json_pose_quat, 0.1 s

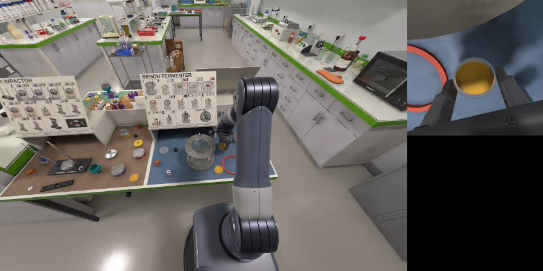R 520 -34 63, 0 0 -100, 92 39 0, 53. Base. Head -6 49. Camera 19 145 751, 65 -7 -75, -11 -99 0
{"arm": {"position": [0.520, -0.034, 0.063], "rotation": [0.001, -0.553, -0.833, 0.001], "gripper": 0.053}, "base": [0.000, 0.000, 0.000], "head": [-0.106, 0.855]}

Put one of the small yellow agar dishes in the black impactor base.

{"arm": {"position": [0.520, -0.033, 0.074], "rotation": [0.000, -0.553, -0.833, 0.000], "gripper": 0.050}, "base": [0.000, 0.000, -0.001]}
